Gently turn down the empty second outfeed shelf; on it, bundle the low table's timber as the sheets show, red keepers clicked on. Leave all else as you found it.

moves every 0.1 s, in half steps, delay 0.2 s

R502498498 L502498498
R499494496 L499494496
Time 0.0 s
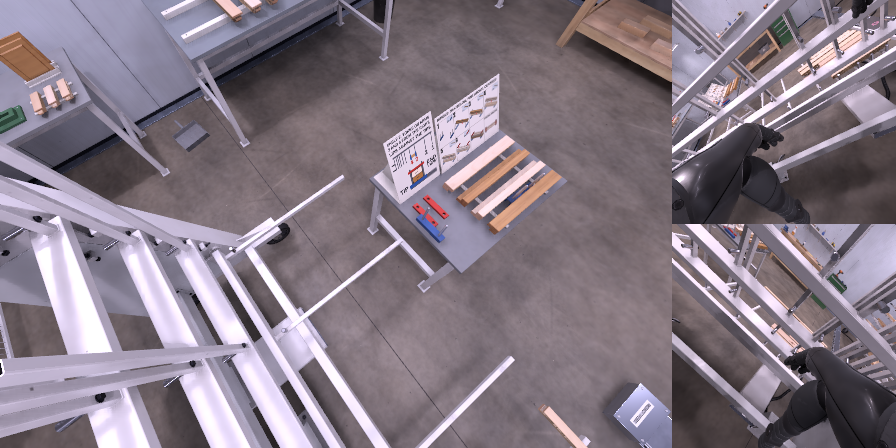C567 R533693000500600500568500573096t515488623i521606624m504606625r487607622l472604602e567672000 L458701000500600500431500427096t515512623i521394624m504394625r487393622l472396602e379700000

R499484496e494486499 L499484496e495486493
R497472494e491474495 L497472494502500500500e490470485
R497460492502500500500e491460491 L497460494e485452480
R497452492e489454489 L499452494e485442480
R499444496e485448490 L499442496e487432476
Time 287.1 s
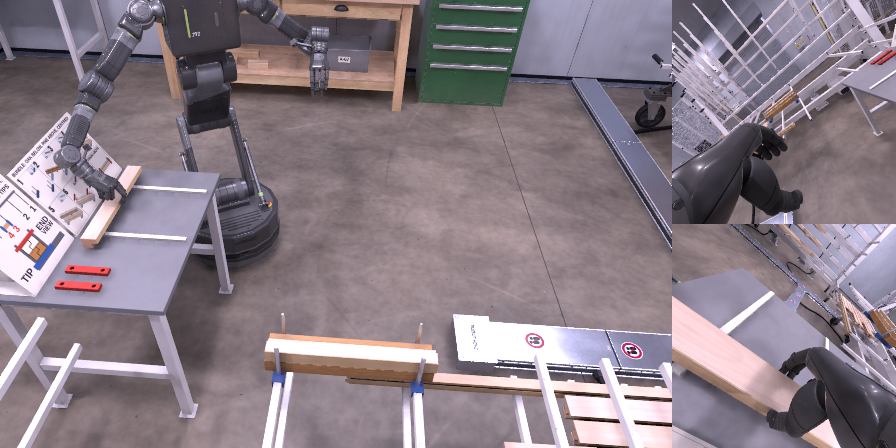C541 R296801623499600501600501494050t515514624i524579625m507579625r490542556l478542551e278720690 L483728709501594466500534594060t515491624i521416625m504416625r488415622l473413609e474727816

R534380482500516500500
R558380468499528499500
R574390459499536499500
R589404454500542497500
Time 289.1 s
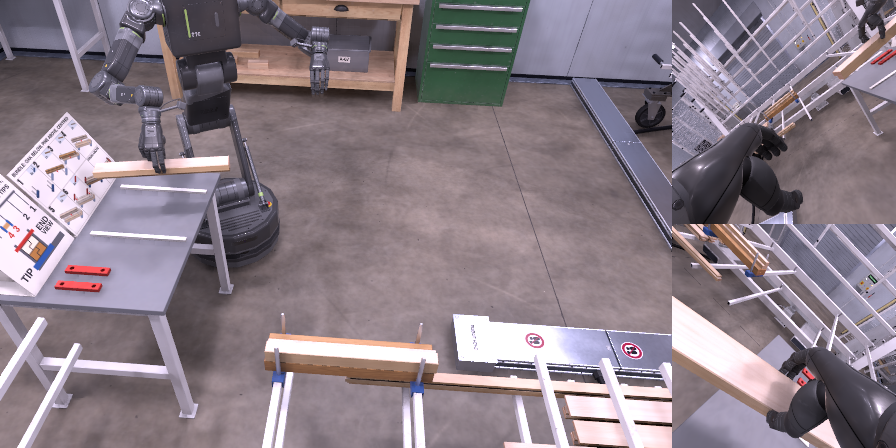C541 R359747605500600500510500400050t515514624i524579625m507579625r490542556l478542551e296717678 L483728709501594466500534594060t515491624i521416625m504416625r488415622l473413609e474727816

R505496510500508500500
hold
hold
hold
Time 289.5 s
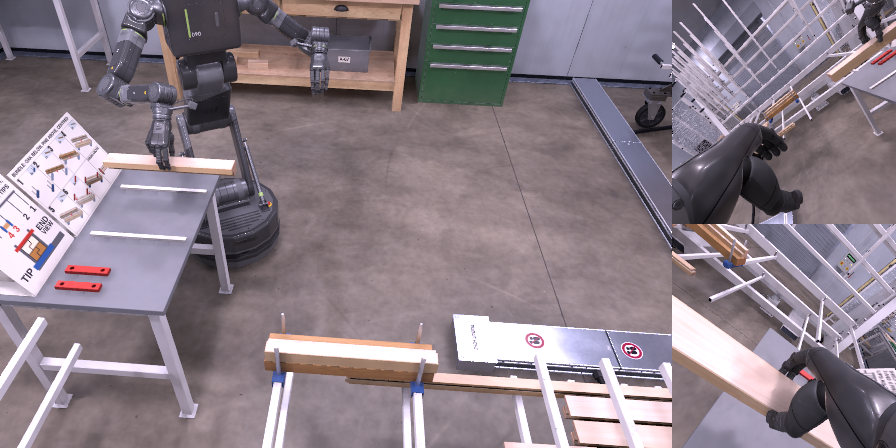C541 R363747609500600500493500400050t516514624i524579625m507579625r490542556l478542551e301719678 L483728709501594466500534594060t515491624i521416625m504416625r488415622l473413609e474727816

hold
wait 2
R496494502
Re494494498
Rt502534491r499501500
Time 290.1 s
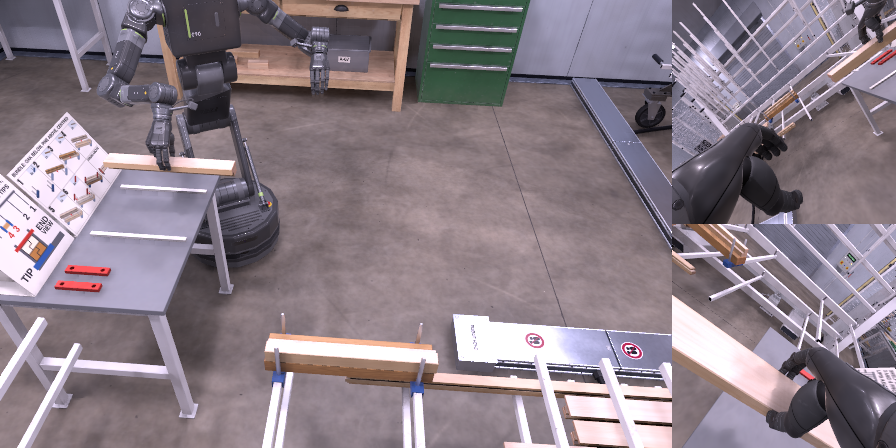C541 R363747609500600500494500400050t516514624i524579625m507579625r490542556l478542551e301719678 L483728709501594466500534594060t515491624i521416625m504416625r488415622l473413609e474727816

hold
hold
hold
B503504500
B509512500
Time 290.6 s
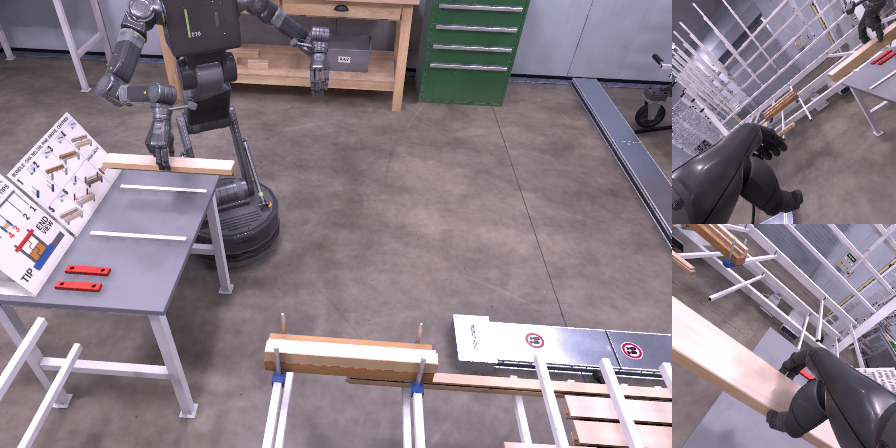C541 R362747609500600500494500400050t516514624i524579625m507579625r490543556l478542551e301718678 L483728709501594466500534594060t515491624i521416625m504416625r488415622l473413609e474727816

B515521500
B521529500
B527536500
R507496501 B532543500
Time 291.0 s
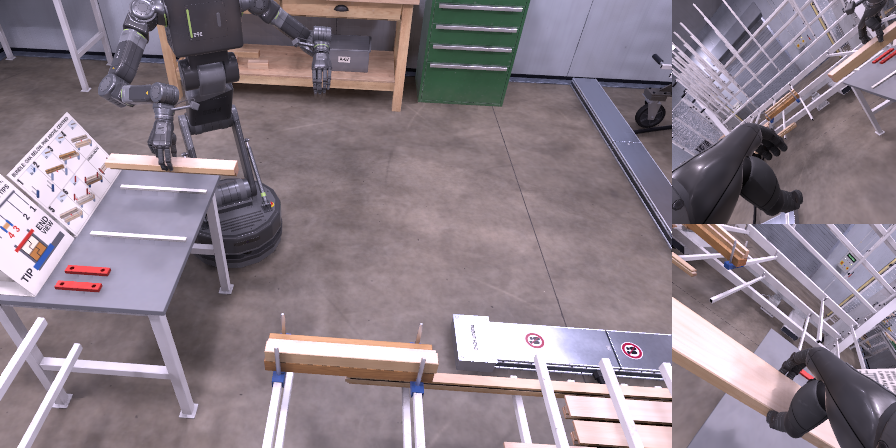C541 R368747608501600500494500400050t515514624i524579625m507579625r489543556l478542551e310718677 L489728708502594466501534594060t515491624i521416625m504416625r488415622l473413609e484727815

B536548500
B539552499
B541555499
B541555500
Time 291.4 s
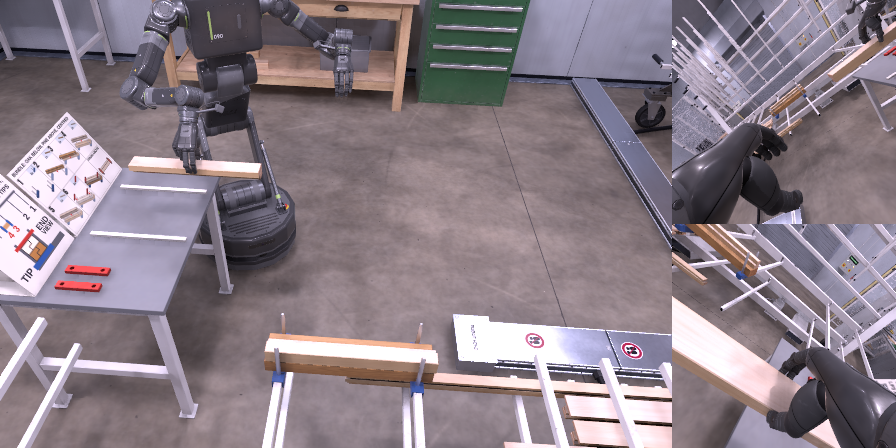C541 R392747604500600500494500400050t515514624i524579625m507579625r489543556l478542551e334718672 L512728703501594466500534594060t515491624i521416625m504416625r488415622l473413609e508727810

B541556500
B540555500
B539552500
B537549500
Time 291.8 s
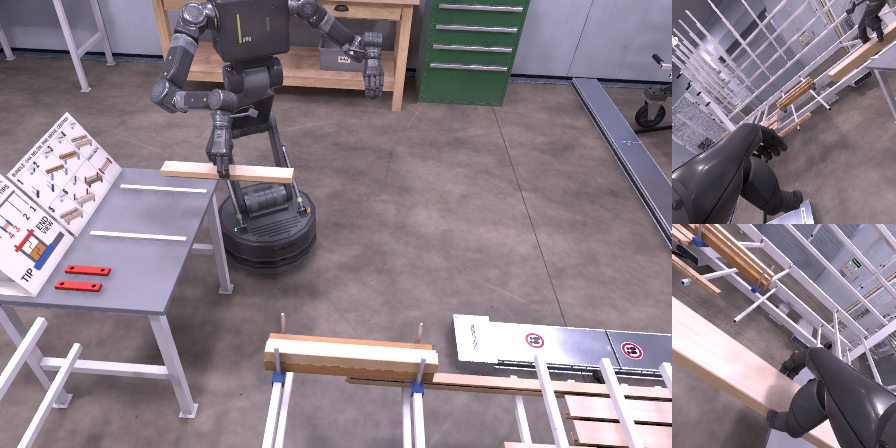C541 R417747599500600500493500400050t515514624i524579625m507579625r489543556l478542551e355718668 L538729698501594466500534594060t515491624i521416625m504416625r488415622l473413609e529727806

B532543499
B527537499
B522529500
B516521500
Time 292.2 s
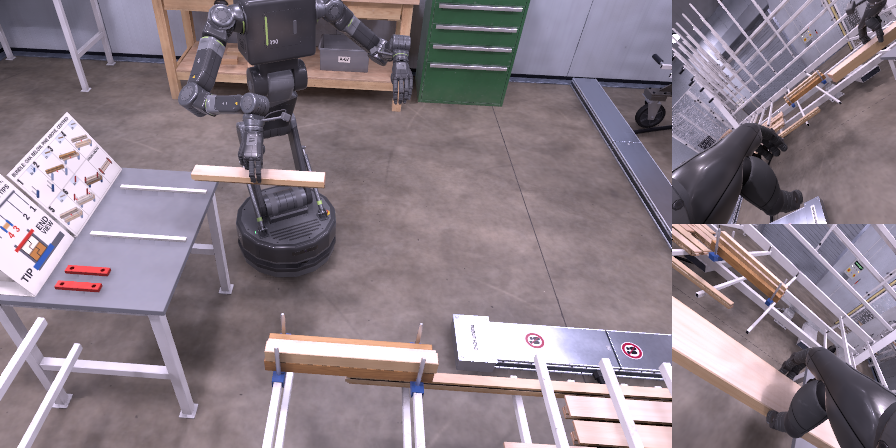C541 R442747594500600500493500400050t515514624i524579625m507579625r489543556l478542551e380718663 L563729693501594466501534594060t515491624i521416625m504416625r488415622l473413609e554727801

B509513500
B504505500
B504500500
B509499500
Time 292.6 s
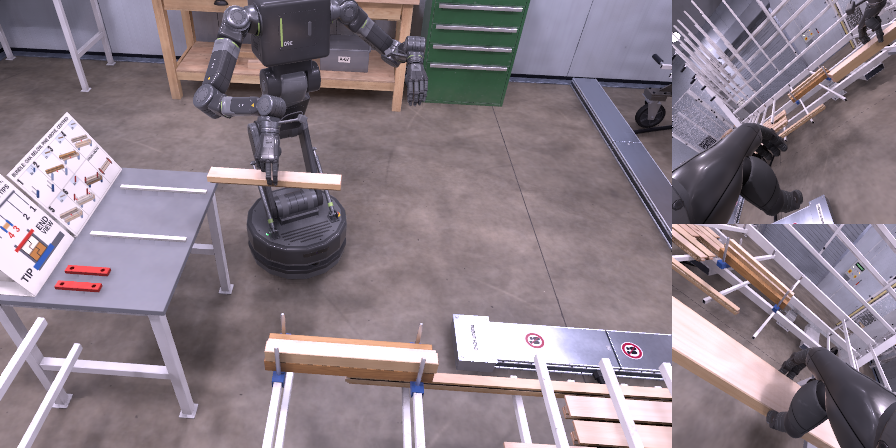C541 R454747592500600500493500400050t515514624i524579625m507579625r489543556l478542551e392718661 L575729691501594466501534594060t515491624i521416625m504416625r488415622l473413609e567727799

B515498500
B522498500
B528498500
B533498500
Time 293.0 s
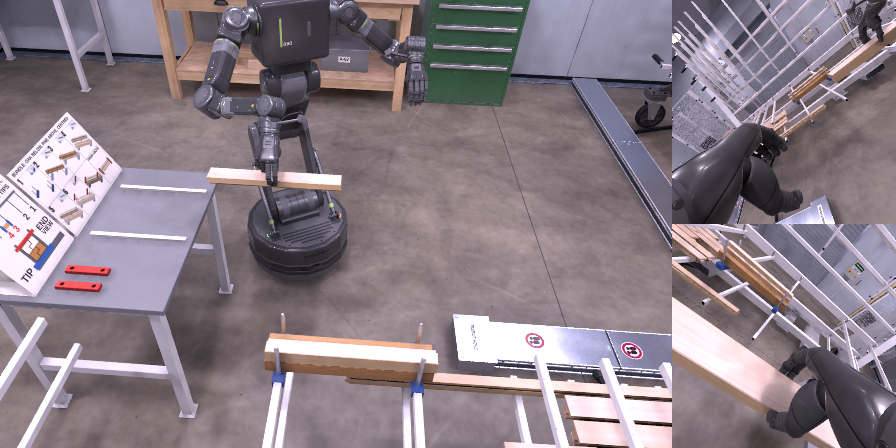C541 R455747588500600500493500400050t515514624i524579625m507579625r489543556l478542551e394718656 L576728688501594466501534594060t515491624i521416625m504416625r488415622l473413609e568727793

B538497500
B543496500
B548496500
B552496500
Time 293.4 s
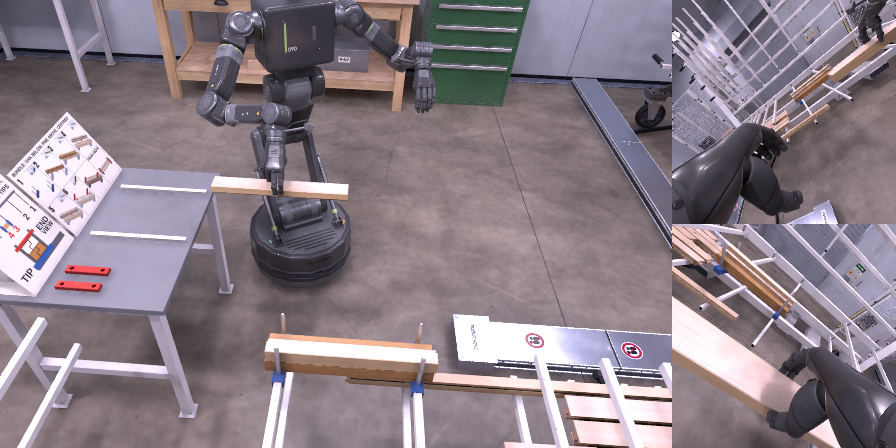C541 R460747576500600500493500400050t515514624i524579625m507579625r489543556l478542551e398718645 L581728676501594466501534594060t515491624i521416625m504416625r488415622l473413609e573727783

B555496499
B559495499
B562495500
B564495500
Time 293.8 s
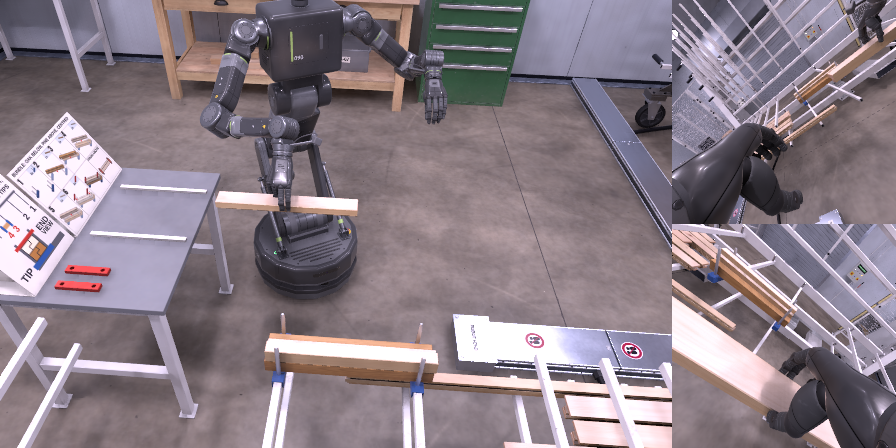C541 R468747553500600500493500400050t515514624i524579625m507579625r489543556l478542551e408718620 L590728652501594466501534594060t515491624i521416625m504416625r488415622l473413609e583727757

B565495500
B567494500
B569494500
B569494500
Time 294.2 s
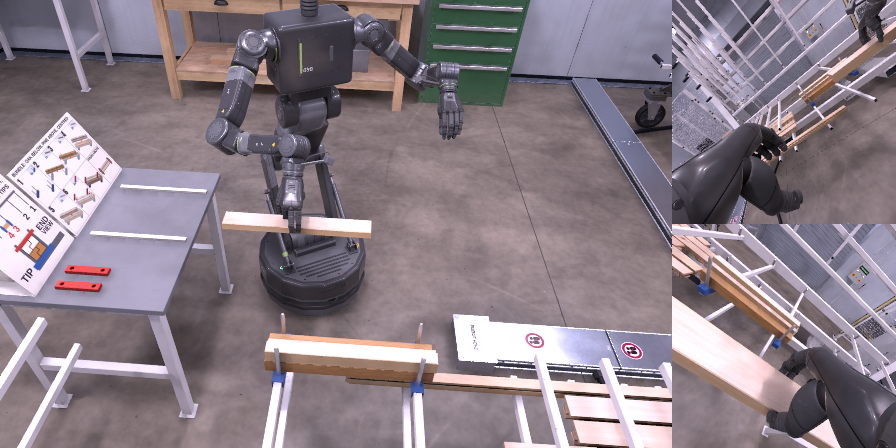C541 R478747528500600500493500400050t515514624i524579625m507579625r489543556l478542551e418718594 L599728627501594466501534594060t515491624i521416625m504416625r488415622l473413609e593727731

B567495500
B567495500
B565495499
B563495499
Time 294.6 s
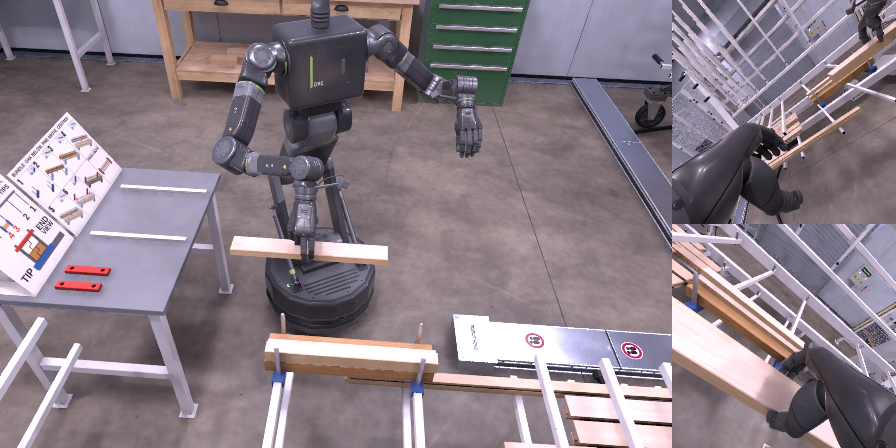C541 R487748504500600500493500400050t515514624i524579625m507579625r489543556l478542551e426718574 L608728603501594466501534594060t515491624i521416625m504416625r488415622l473413609e600727711

B559495500
B558495500
B554495500
B549496500
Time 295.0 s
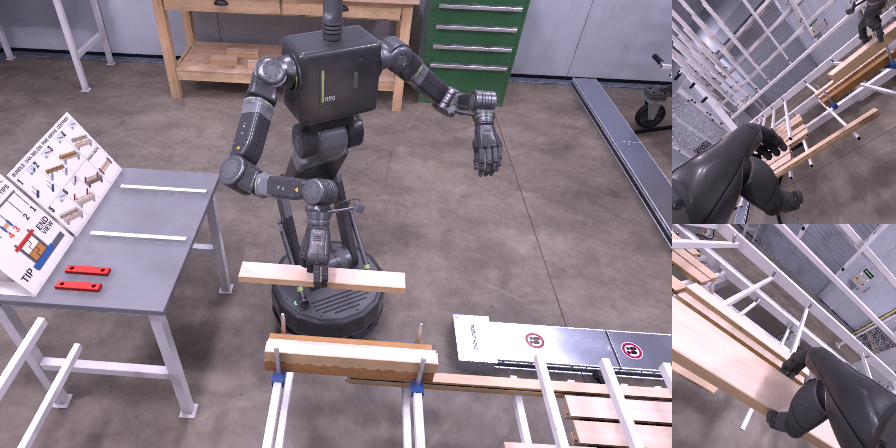C541 R497747479500600500493500400050t515514624i524579625m507579625r489543556l478542551e435718549 L618728578501594466501534594060t515491624i521416625m504416625r488415622l473413609e610727686

B545497500
B540497500
B535497500
B530497500
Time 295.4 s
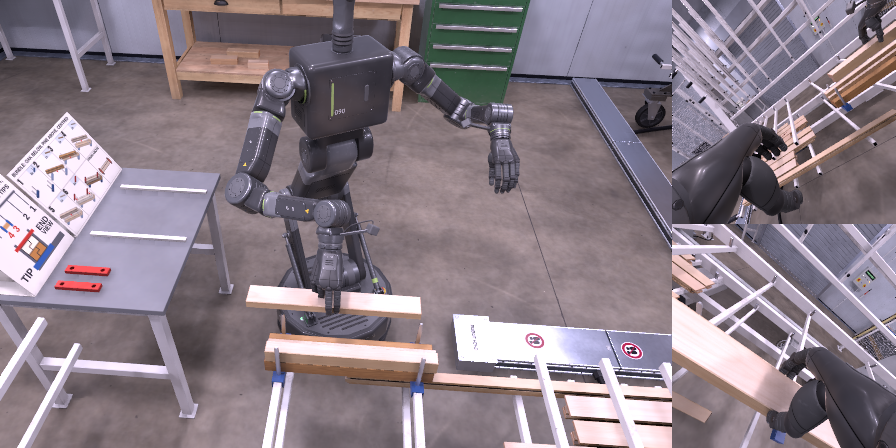C541 R504748459500600500493500400050t515514624i524579625m507579625r489543556l478542551e443718529 L626728558501594466501534594060t515491624i521416625m504416625r488415622l473413609e618727666

B524498500
B518499500
B512499500
hold
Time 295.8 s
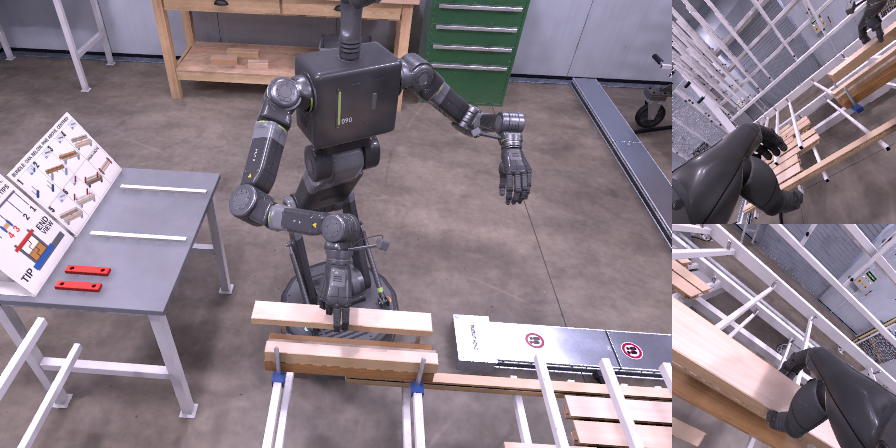C541 R509748446500600500493500400050t515514624i524579625m507579625r489543556l478542551e448718515 L630728545501594466501534594060t515491624i521416625m504416625r488415622l473413609e623727653

hold
hold
hold
hold
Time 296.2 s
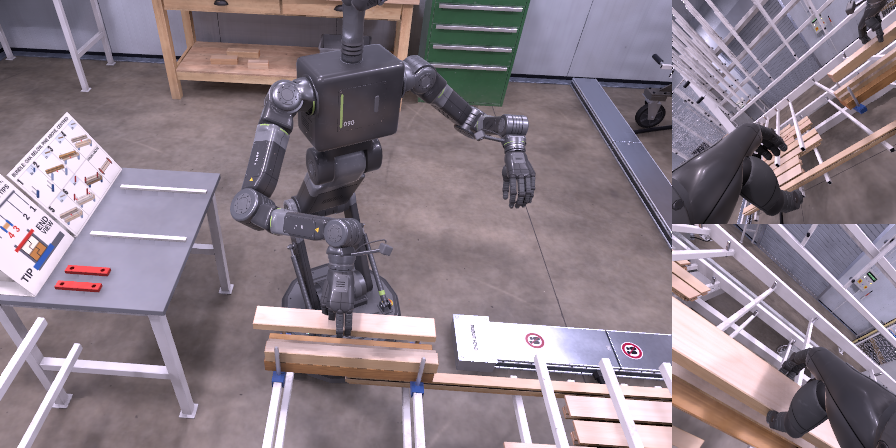C541 R510747445500600500493500400050t515514624i524579625m507579625r489543556l478542551e448718514 L631728544501594466501534594060t515491624i521416625m504416625r488415622l473413609e623727651

R516514512
R528532525501498499500
R527560532
R516572525
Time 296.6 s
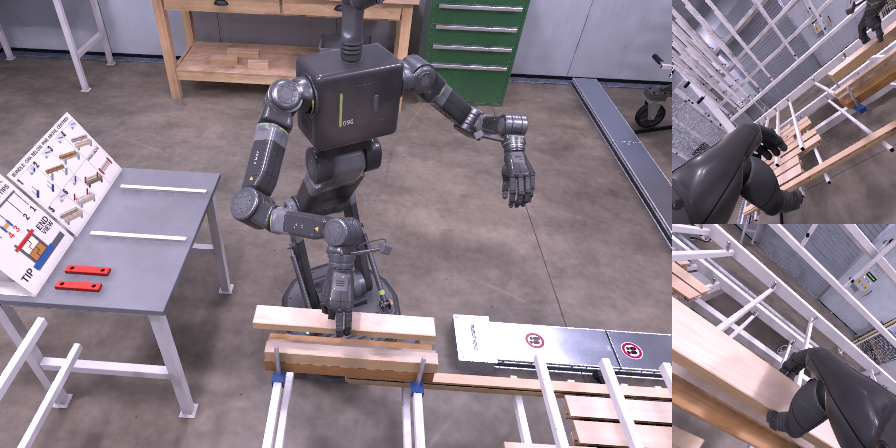C541 R511748445500600500493500400050t515514624i524579625m507579625r489543556l478542551e449718514 L631728544501594466501534594060t515491624i521416625m504416625r488415622l473413609e623727651

R505574518
R501556511
R496532507
hold
